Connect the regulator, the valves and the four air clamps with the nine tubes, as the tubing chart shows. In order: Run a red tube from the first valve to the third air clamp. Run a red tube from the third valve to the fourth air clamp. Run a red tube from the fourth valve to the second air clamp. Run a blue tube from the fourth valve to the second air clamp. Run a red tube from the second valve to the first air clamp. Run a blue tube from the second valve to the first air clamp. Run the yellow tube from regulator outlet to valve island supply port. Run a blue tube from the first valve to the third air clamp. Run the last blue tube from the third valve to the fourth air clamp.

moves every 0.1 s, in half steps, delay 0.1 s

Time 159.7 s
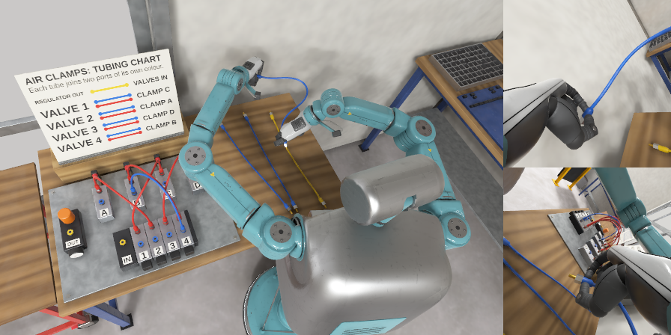C559 R558729420481594528413497451002t518534606i520557608m507545563e655695406 L538717478534586538476547415001t519464606i518443607m506455562e489703374

R506456546524498515500 L524440497495476470500
R506456546524498515500 L526440498495476470500
R506458546524498515500 L528442499496478469500
R507460544524498515500 L526444498497478471500
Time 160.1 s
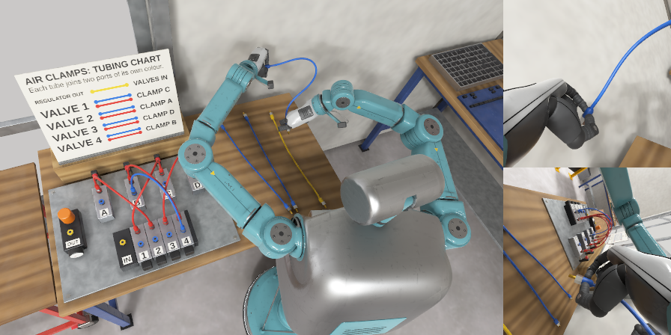C559 R559720430471585544414497449002t518534606i520557608m507545563e660693406 L544705477545579542501547411001t519464606i518443607m506455562e490698373

R504474527515498510500 L514464498498486483500
L505486498
L500500500499500497500
Lt500486493i503514491
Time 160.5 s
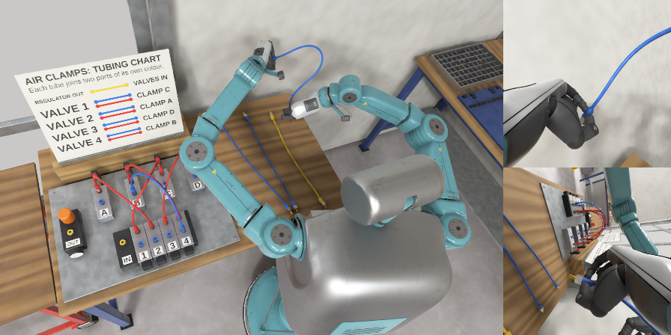C559 R559716434467580549415497448002t518534606i520557608m507545563e661693406 L546700477549575544511545411001t519464606i518443607m506455562e490697374

R500500500 Lt500490495i502511493m500500499
Lt500493497i502508495
R500500500
L500504500t500493497
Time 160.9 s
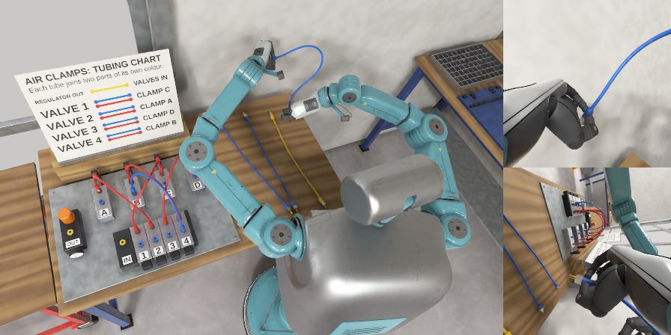C559 R560716434467580549415497448002t518534606i520557608m507545563e661693406 L546700477549575544511545411001t518465606i519442608m506455562e490697374

hold
hold
hold
B498502502
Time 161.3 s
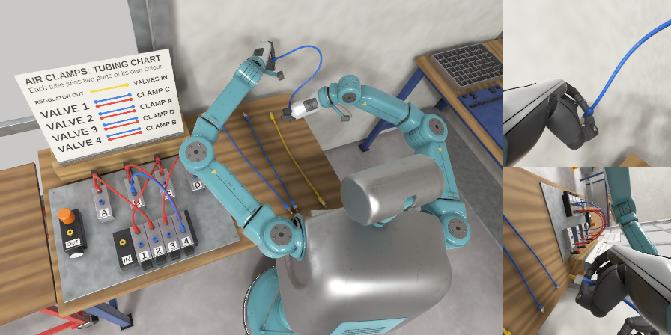C559 R560716434467580549415497448002t518534606i520557608m507545563e661693406 L546700477549575544511545411001t518465606i519442608m506455562e490697374

B494508511
B487517523
L493498496 B480527536
B474535547
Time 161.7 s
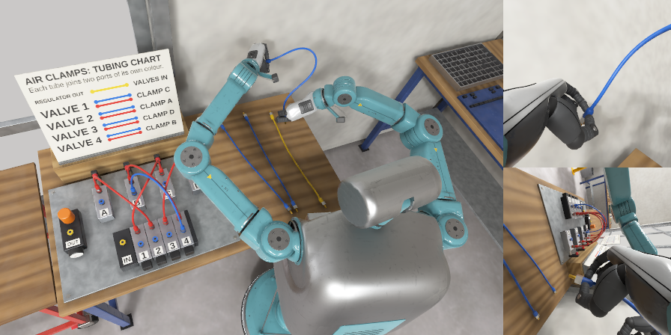C559 R549716428464581547417496444002t518534606i520557608m507545563e648693403 L533701470547576546515545412001t518465606i519442607m506455562e479697360

B468541555
B464546562
B461548567
B460549569
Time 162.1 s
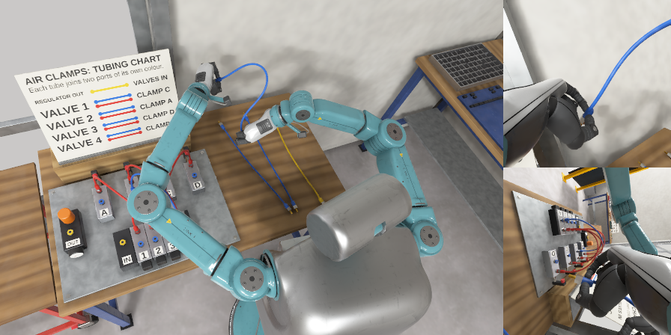C559 R511716399457581540429496430002t518534606i520557608m507545563e611693392 L488700438538575554530545416001t518465606i519442607m506455562e454697318

B460549568
B462547564
B466543559
B471537551
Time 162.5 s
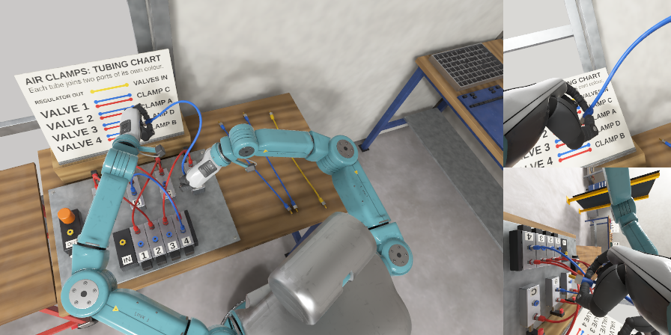C559 R474716357449581531444497417002t518534606i520557608m507545563e575693372 L444700390526575560547545424001t518465606i519442607m506455562e435697268

B477530542
B483522531
B490513518
Rt502508496
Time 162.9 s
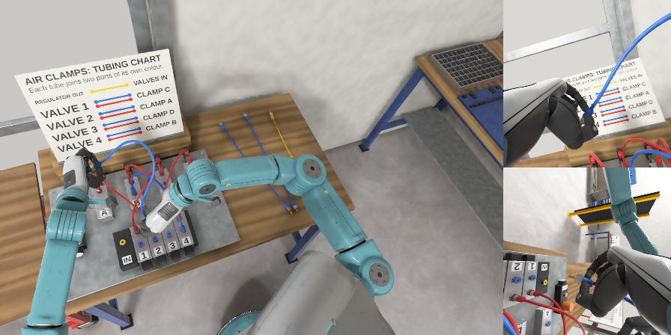C559 R457716329446581525455497411002t518534606i520557608m507545563e559693359 L423700359519575563556545430001t518465606i519442607m506455562e430697242

hold
hold
hold
hold
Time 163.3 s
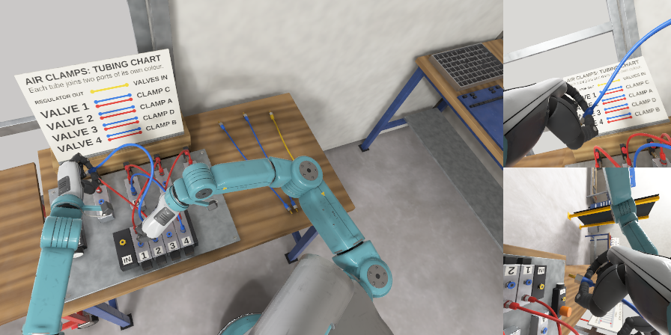C559 R458716331446581524455497411002t519534606i520557608m507545563e559693360 L424700360519575563556545430001t518465606i519442607m506455562e430697243

hold
hold
R503512504504498506500 L493522501504490488500
R506522505508498515500 L484542501509480478500
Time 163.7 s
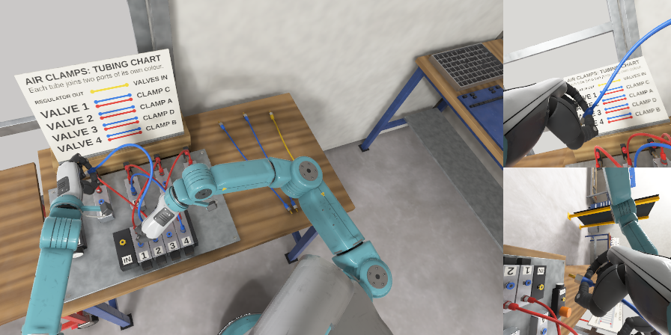C559 R458716330445580524455497411002t519534606i520557608m507545563e560694360 L423700360519575563557545431002t518465606i519442607m506455562e430698242

R507530508511498519500 L481552502512476472500t501492496i501510494m500500501
R508528506511498519500 L483552502512476472500t501493497i501509495
R506528505509498518500 L483552502512476472500
R506530505509498518500 L483552502512476472500
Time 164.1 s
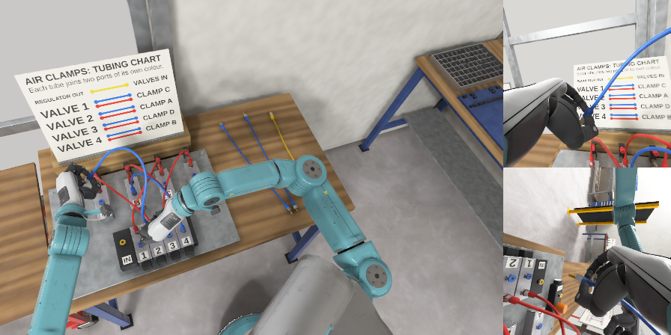C559 R459722332435570529457497410002t519534606i520557608m507545563e565698365 L419711360521566573575536445002t518465606i519442607m506455562e429706241

R508530506511496519500 L483552502512476472500
R508528506511496517500 L483552502511476474500
R507528508509498518500 L483552502511476474500
R505530507509498518500 L483552502512476472500e506538505
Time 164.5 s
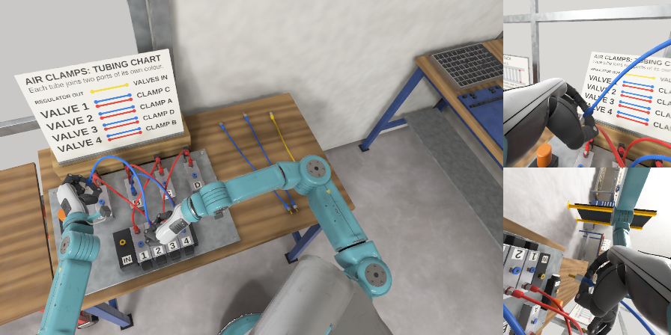C559 R460728333425557533459498409002t519534606i520557608m507545563e570704367 L415723361519554582591522464002t518465606i519442607m506455562e430716241

R506528505509498518500 L483552502510476471500
R506528505511498517500 L485552503512476472500
R504538506510498516500 L486558506510478476500
R498546508506498514500 L488562510508482480500
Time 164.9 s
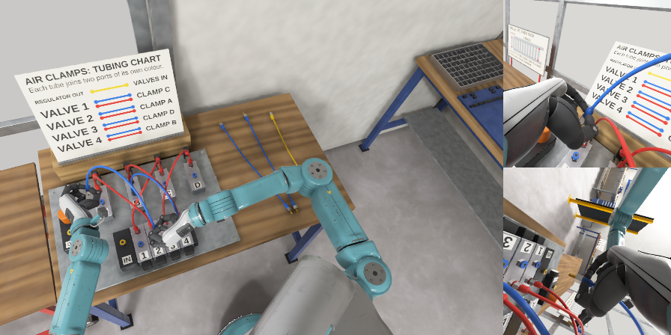C559 R461733334418546535460500408002t519534606i520557608m507545563e574713369 L412733362515544588598507480002t518465606i519442607m506455562e432725243

R488564510504498509500e500548496 L495572518505490487500
R479578510e489542490 L501582525
R475582510e482540486 L502582526
R479572510e485534486 L502572521
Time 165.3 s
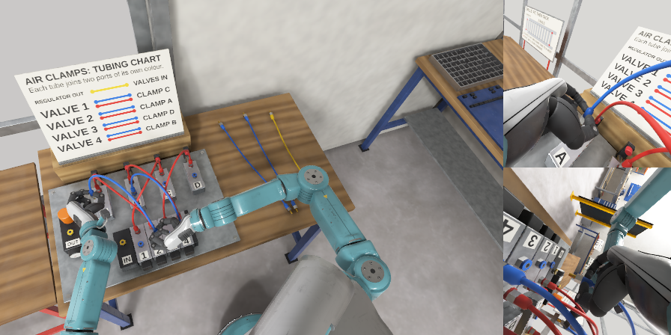C559 R458747336416541535461500408002t519534606i520557608m507545563e573722367 L411748366513541590599500486002t518465606i519442607m506455562e436734248

R488542505e491520491 L503544513
R497514501e497508496
Re500502500
hold
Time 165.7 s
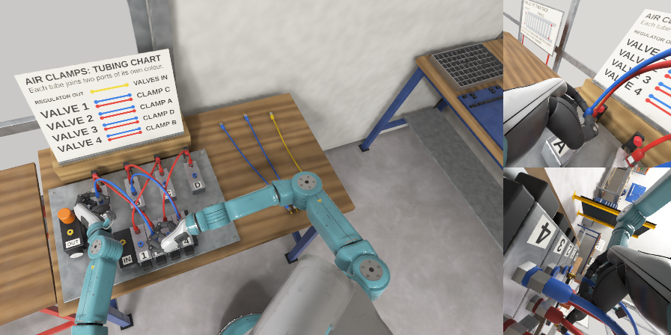C559 R456755337416540535461500408002t520534606i520557608m507545563e572725366 L411756369513541590599500486002t518465606i519442607m506455562e438737250

hold
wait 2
R501500503 L502498501
L501498503
hold
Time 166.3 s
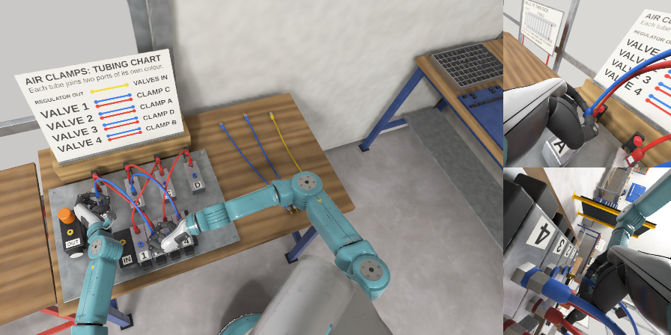C559 R456755338416541535461500408002t520534606i520557608m507545563e572725366 L412756369513541590599500486002t518465606i519442607m506455562e438737250

hold
hold
R498500499497500501500 L498504499508498502500
R499502497496500503500 L499508497514498503500
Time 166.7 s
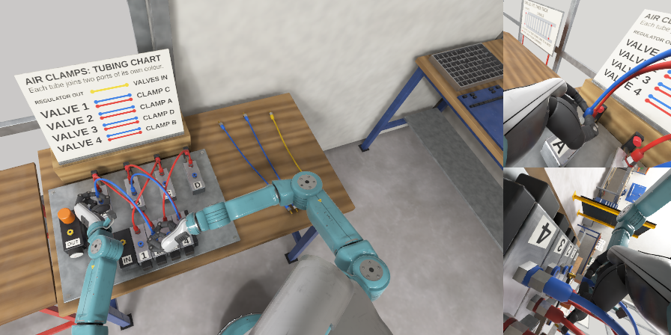C559 R456755338416541535461499408002t520534606i520557608m507545563e572725366 L411756369512539591599501486002t518465606i519442607m506455562e438738250

R499504497496500503500 L499512497518500505500t501492497i501510494
R499506497496500503500 L499512497518500505500t501493497i501509494
R501510498 L499514497510500503500e511520497
R501512498499500502500 L499514497
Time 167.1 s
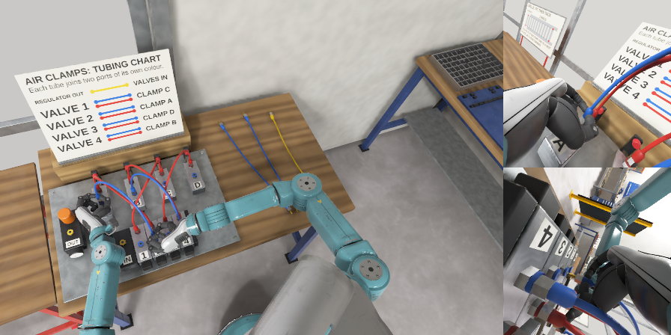C559 R456756337415540534461496408002t520534606i520557608m507545563e572727365 L411758368511530595599505487002t518465606i518443607m506455562e441745248

R500512500 L500512500
R500512500 L502512501
R500510500 L500510500t501491496i502509494
Rt501509496i501489493 Lt501489496i502511493
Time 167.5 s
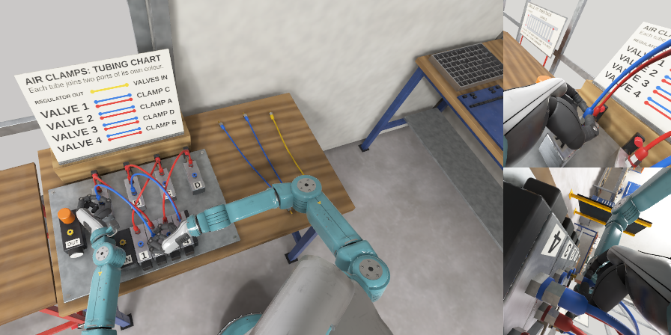C559 R456758337415539534461496408002t519534606i520557608m507545563e573729365 L411759368511529595599505487002t519465606i518443607m506455562e442745249

Rt501511495i501488492 Lt501487494i503513491
Rt502513494i502486491 Lt501486493i503514490
Rt502515493i502485490 Lt502484492i504516489
Rt502518490i501482487 Lt502482490i504518487
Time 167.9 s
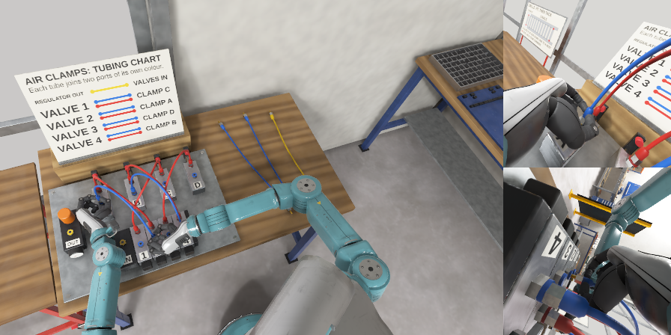C559 R456758337415540534461496408001t518534606i520556608m507545563e573729365 L411760368511529595599505487001t519465606i519442607m506455562e442745249

R500506504t503519489 L502506501500500500500t501481490
R500508504i503482487 L503510499
R500512504 L503514499i504519487
R498514504 L502518501
